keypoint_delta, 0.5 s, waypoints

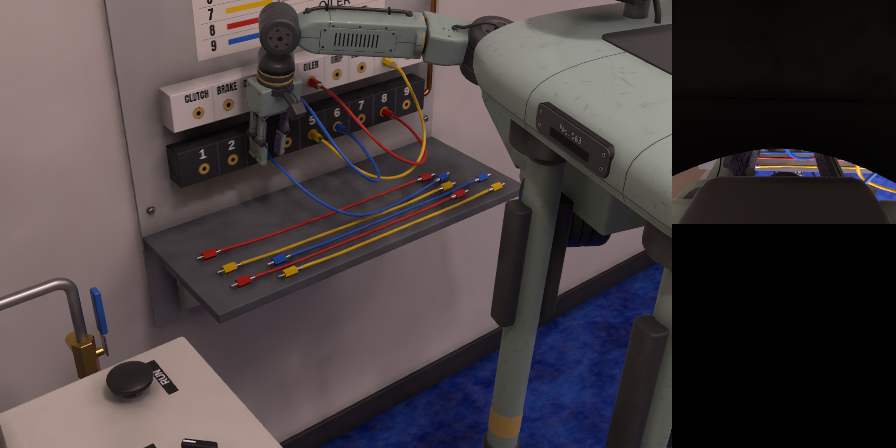R -129 693 1382, -13 98 15, 80 1 60, 34. Base. Camera 1637, 0 53 85, 100 1 0

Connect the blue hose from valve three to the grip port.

R517475446499503486543503477
